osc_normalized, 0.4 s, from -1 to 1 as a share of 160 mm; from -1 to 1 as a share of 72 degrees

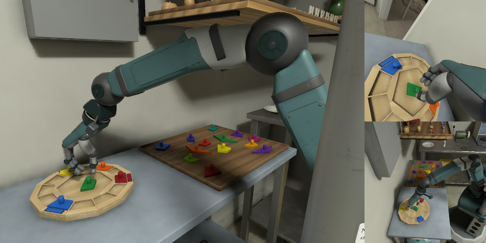R 393 490 68, 6 -14 -99, 42 90 -10, 24, tips 16 27 124, 24 66 125, 6 67 125. Base. Camera -216 356 367, 94 -20 -28, -20 -98 1

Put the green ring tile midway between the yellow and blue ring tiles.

[0.009, -0.010, 0.001, 0.081, 0.034, -0.116, 0.49, 0.000, 0.000, 0.000, 0.000, 0.000, 0.000, 0.000, 0.000, 0.000, 0.000, 0.000, 0.000]
